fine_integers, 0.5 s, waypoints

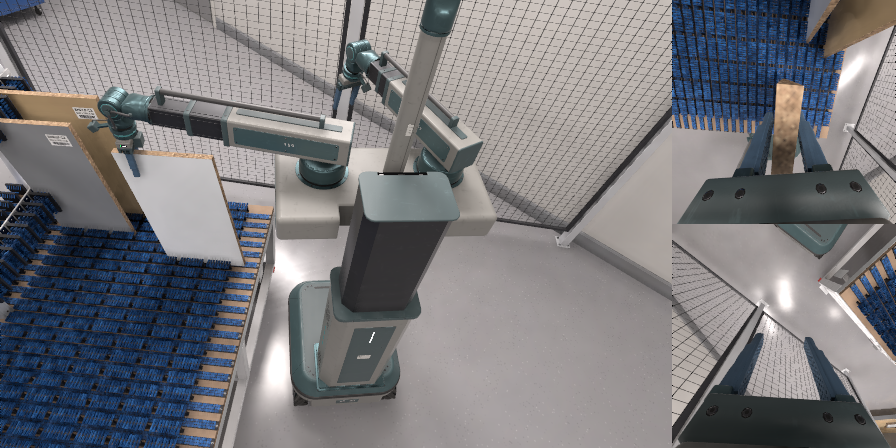R 514 45 1083, 16 7 -98, -41 91 0, 60. L 180 714 1078, 0 1 -100, 100 -2 0, 31. Camera -801 306 2076, 60 -14 -79, -10 -99 10
51359,4492,108253,-6307,29031,518,5973,18006,71399,107817,-22435,-21904,-14,3075

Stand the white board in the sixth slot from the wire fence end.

51358,4468,108253,-6308,29030,527,5973,18258,72593,108979,-20869,-20700,-3729,3075
